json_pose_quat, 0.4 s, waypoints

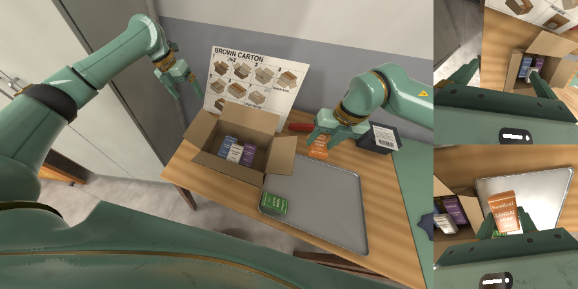R 482 -239 179, 0 0 -100, -3 -100 0, 49. L 562 239 216, 9 -36 -93, -18 -92 34, 110. Base. Camera 135 17 582, 54 14 -83, 25 -97 0
{"right": {"position": [0.482, -0.239, 0.179], "rotation": [0.002, 1.000, -0.015, 0.000], "gripper": 0.049}, "left": {"position": [0.562, 0.239, 0.216], "rotation": [0.178, 0.979, -0.080, 0.058], "gripper": 0.110}, "base": [0.000, 0.000, 0.000]}

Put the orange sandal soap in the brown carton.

{"right": {"position": [0.502, -0.073, 0.186], "rotation": [-0.001, 0.999, -0.043, 0.000], "gripper": 0.036}}
